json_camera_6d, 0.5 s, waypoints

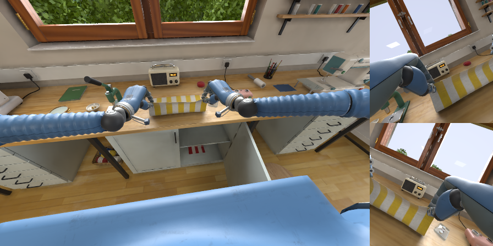R 129 -160 793, -32 14 94, -20 -98 8, 0, tips 26 65 197, 30 85 201, 11 72 101, -19 69 90. L -213 -124 759, 16 9 98, 2 100 -10, 0, tips 28 -65 199, 32 -89 201, 11 -72 101, -18 -69 90. Head -8 46. Camera 1414, 0 -69 -72
{"right": {"position": [0.129, -0.160, 0.793], "rotation": [-0.926, 0.161, -0.341, -0.199, -0.977, 0.079], "gripper": 0.000, "thumb": [0.026, 0.065, 0.197], "index": [0.030, 0.085, 0.201], "middle": [0.011, 0.072, 0.101], "ring": [-0.019, 0.069, 0.090]}, "left": {"position": [-0.213, -0.124, 0.759], "rotation": [0.988, -0.031, -0.153, 0.017, 0.995, -0.095], "gripper": 0.000, "thumb": [0.028, -0.065, 0.199], "index": [0.032, -0.089, 0.201], "middle": [0.011, -0.072, 0.101], "ring": [-0.018, -0.069, 0.090]}, "head": [-0.139, 0.804]}

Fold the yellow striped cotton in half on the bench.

{"right": {"position": [0.115, -0.248, 0.866], "rotation": [-0.934, 0.073, -0.349, -0.219, -0.890, 0.400], "gripper": 0.000, "thumb": [0.030, 0.095, 0.186], "index": [0.037, 0.051, 0.186], "middle": [0.011, 0.072, 0.101], "ring": [-0.019, 0.069, 0.090]}, "left": {"position": [-0.227, -0.212, 0.832], "rotation": [0.979, -0.124, -0.162, 0.045, 0.908, -0.417], "gripper": 0.000, "thumb": [0.030, -0.101, 0.184], "index": [0.036, -0.054, 0.186], "middle": [0.011, -0.072, 0.101], "ring": [-0.018, -0.069, 0.090]}, "head": [-0.140, 0.804]}
